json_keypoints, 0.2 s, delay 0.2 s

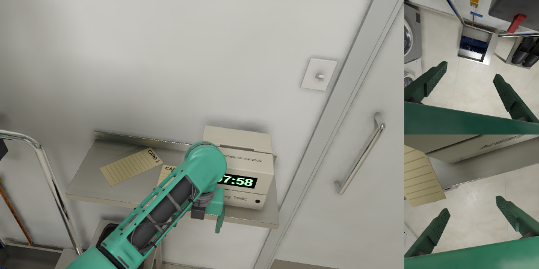R 354 -451 21, 0 0 -100, 0 -100 0, 104. L 393 362 24, 0 0 -100, 0 -100 0, 104. Base. Camera -86 -455 735, 75 3 -67, 11 -99 8
{"right": {"points": [354.0, -451.0, 141.4, 353.9, -388.7, 21.5, 354.0, -512.7, 21.2]}, "left": {"points": [393.2, 361.8, 143.9, 393.1, 300.0, 23.7, 393.1, 424.0, 24.0]}, "base": [0.0, 0.0, 0.000]}

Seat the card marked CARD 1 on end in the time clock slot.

{"right": {"points": [354.5, -454.3, 143.0, 354.6, -392.3, 23.0, 354.6, -516.3, 23.0]}, "left": {"points": [393.6, 358.4, 142.9, 393.6, 296.4, 22.9, 393.6, 420.4, 22.9]}, "base": [0.2, 0.7, 0.000]}
